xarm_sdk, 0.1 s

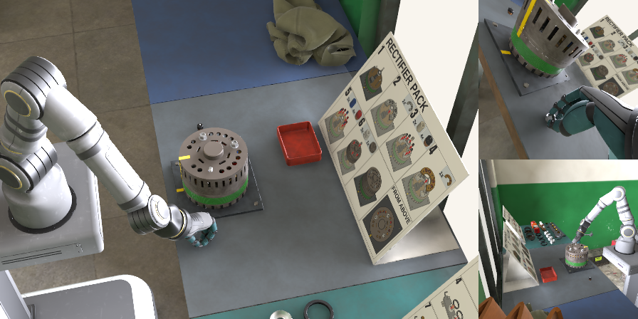R 384 -154 17, 0 0 -100, 94 33 0, 4, tips 13 31 104, 20 50 105, 5 45 103. Base. Camera 315 -1001 1279, 12 64 -76, 98 -21 -2
arm.set_servo_cartesian([384.1, -154.3, 17.4, -179.8, 0.0, 109.5])
arm.set_gripper_position(41)
arm.move_thumb(12.8, 31.1, 104.2)
arm.move_index(20.3, 50.1, 105.4)
arm.move_middle(5.1, 45.1, 103.4)
base.move(0.0, 0.0, 0.0)

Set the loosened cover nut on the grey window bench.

arm.set_servo_cartesian([383.9, -154.5, 13.9, -179.8, 0.1, 109.6])
arm.set_gripper_position(0)
arm.move_thumb(12.8, 37.5, 102.1)
arm.move_index(18.5, 42.6, 103.0)
arm.move_middle(5.5, 43.7, 102.8)
